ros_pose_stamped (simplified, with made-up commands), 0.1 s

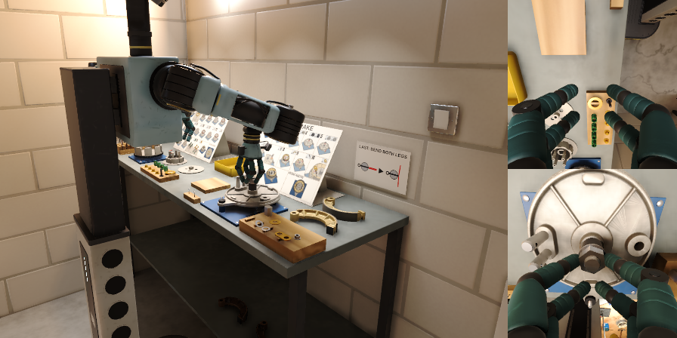R 395 -28 105, -9 -1 -100, 8 -100 0, 23, tips 18 -20 131, 19 19 131, -19 11 128, -19 -10 128. L 303 335 200, 0 0 -100, -100 -2 0, 32, tips 19 24 131, 19 -24 131, -19 -24 131, -19 23 131. Base. Camera -319 -1090 527, 55 79 -29, 82 -57 0
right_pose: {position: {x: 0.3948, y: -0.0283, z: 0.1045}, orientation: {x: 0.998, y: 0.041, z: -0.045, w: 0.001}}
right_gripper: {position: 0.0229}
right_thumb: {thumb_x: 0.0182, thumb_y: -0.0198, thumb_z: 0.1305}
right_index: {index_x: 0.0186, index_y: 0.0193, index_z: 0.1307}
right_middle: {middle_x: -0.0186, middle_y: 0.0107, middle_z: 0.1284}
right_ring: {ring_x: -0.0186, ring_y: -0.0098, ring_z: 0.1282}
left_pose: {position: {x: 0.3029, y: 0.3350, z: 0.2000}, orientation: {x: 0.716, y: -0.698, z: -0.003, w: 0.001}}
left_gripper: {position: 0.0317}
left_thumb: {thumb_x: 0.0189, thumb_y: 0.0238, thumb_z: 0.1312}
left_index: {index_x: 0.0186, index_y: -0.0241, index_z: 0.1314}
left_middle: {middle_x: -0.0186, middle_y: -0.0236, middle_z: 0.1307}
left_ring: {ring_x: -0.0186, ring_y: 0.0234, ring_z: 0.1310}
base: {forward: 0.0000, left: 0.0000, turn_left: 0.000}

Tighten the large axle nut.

right_pose: {position: {x: 0.3949, y: -0.0287, z: 0.1040}, orientation: {x: 0.997, y: 0.059, z: -0.045, w: 0.002}}
right_gripper: {position: 0.0084}
right_thumb: {thumb_x: 0.0182, thumb_y: -0.0188, thumb_z: 0.1300}
right_index: {index_x: 0.0181, index_y: 0.0163, index_z: 0.1302}
right_middle: {middle_x: -0.0186, middle_y: 0.0106, middle_z: 0.1284}
right_ring: {ring_x: -0.0186, ring_y: -0.0098, ring_z: 0.1276}
left_pose: {position: {x: 0.3028, y: 0.3352, z: 0.2000}, orientation: {x: 0.716, y: -0.698, z: -0.003, w: 0.000}}
left_thumb: {thumb_x: 0.0184, thumb_y: 0.0244, thumb_z: 0.1311}
left_index: {index_x: 0.0186, index_y: -0.0240, index_z: 0.1314}
left_middle: {middle_x: -0.0186, middle_y: -0.0242, middle_z: 0.1308}
left_ring: {ring_x: -0.0186, ring_y: 0.0239, ring_z: 0.1311}
base: {forward: 0.0002, left: 0.0000, turn_left: 0.000}
